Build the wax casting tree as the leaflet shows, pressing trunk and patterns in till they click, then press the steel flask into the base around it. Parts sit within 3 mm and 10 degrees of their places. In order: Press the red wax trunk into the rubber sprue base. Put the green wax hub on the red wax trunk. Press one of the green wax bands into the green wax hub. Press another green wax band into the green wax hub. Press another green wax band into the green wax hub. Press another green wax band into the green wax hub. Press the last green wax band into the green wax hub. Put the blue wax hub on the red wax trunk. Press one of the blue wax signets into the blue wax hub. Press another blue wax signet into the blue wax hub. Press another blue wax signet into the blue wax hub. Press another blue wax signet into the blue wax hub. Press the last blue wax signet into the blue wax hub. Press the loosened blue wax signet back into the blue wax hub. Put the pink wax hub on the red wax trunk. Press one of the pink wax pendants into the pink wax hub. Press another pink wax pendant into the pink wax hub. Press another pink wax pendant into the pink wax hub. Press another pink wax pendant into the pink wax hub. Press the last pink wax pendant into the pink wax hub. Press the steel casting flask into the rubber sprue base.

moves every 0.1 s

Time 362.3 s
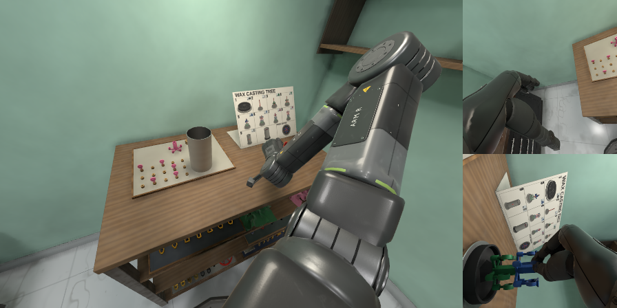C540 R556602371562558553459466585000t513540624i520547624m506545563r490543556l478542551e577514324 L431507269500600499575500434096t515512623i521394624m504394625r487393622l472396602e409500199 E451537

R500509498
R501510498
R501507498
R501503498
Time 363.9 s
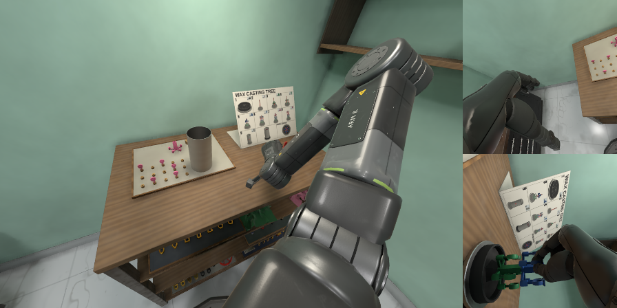C540 R556605371562559552460467585000t511538624i520548625m506545563r490543556l478542551e577516325 L431507269500600499575500434096t515512623i521394624m504394625r487393622l472396602e410500199 E451537

Rt502498500
Rt502495500i500507501m500499502r500499501l500499501
Rt502490500i499518501m500499505r500500503l500500503
Rt502489500i497522500m500498507r500499504l500499504
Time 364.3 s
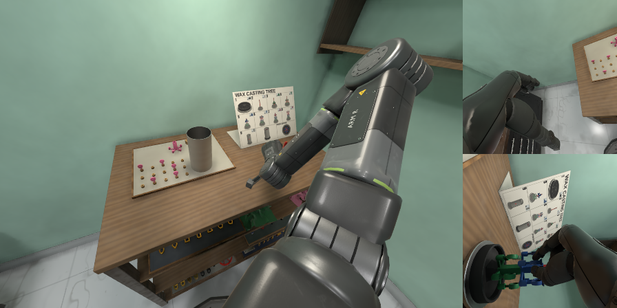C540 R556605371562558552460467585006t513531624i519559627m506544566r490543558l478542553e577516325 L431507269500600499575500434096t515512623i521394624m504394625r487393622l472396602e410500199 E451537

Rt502494500i496516498m500499507r501497505l501498506
Rt501499500i497503499m500500506r500498505
Ri498496500r500499504l500500502
Rr500500503l500500502
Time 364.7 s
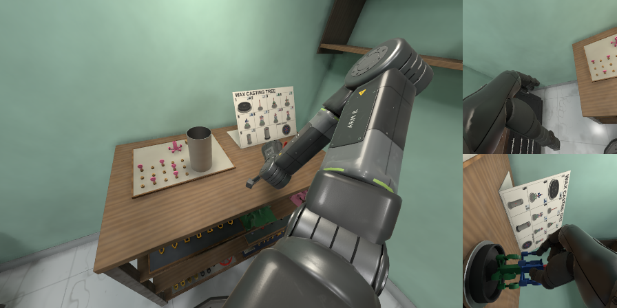C540 R556605371562558552460467585012t515528624i516567626m506543573r490540564l478540558e577516325 L431507269500600499575500434096t515512623i521394624m504394625r487393622l472396602e409500199 E451537

Rm500500501r500500502
R500498498r500500502
R501493498498502500500r500500501l501499501
R502487498495504499500
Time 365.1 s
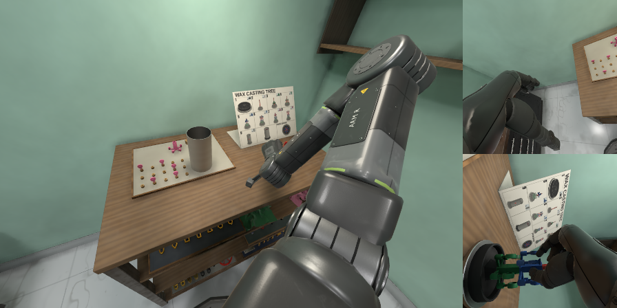C540 R556603370563559550462468587011t515528625i515566626m506543574r490540566l479539560e577515325 L431507269500600499575500434096t515512623i521394624m504394625r487393622l472396602e409500199 E451537

R502483497493505498500
R502482497493505499500
R500483497494506502500
R498484499494507505500e499483485
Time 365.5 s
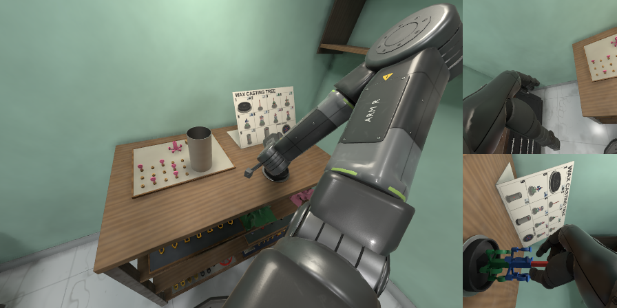C540 R556597370566564539468476592011t515528624i515566626m506543574r490540566l479539560e576507318 L431507269500600499575500434096t515512623i521394624m504394625r487393622l472396602e409500199 E451537

R496482499494509510500e506488483
R495480500494511513500e517496482
R494479500494512514500e521502484
R494482499494512513500e519506489
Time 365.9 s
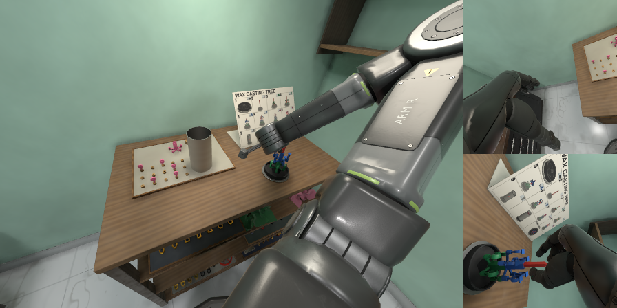C540 R554590370559577524486480597011t515528624i515566626m506543574r490540566l479539560e582503310 L431507269500600499575500434096t515512623i521394624m504394625r487393622l472396602e409500199 E451537

R495485499495509511500e515508494
R497489499497506508500e512509499
R499494499498503504500e505507503
hold
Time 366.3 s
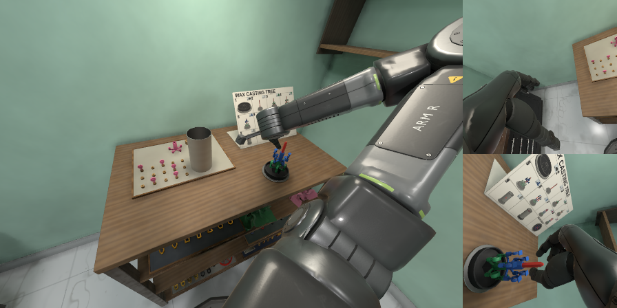C540 R552587369553583516495484599011t515528624i515566626m506543574r490540566l479539560e587505306 L431507269500600499575500434096t515512623i521394624m504394625r487393622l472396602e409500199 E451537

hold
hold
hold
Re504510508
Re514523511
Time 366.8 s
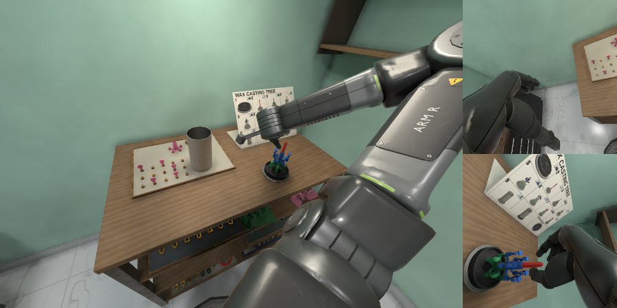C540 R552587369553583516495484599011t515528624i515566626m506543574r490540566l479539560e588506307 L431507269500600499575500434096t515512623i521394624m504394625r487393622l472396602e409500199 E451537

Re521535513
Re521540513
Re519541513
Re516541513
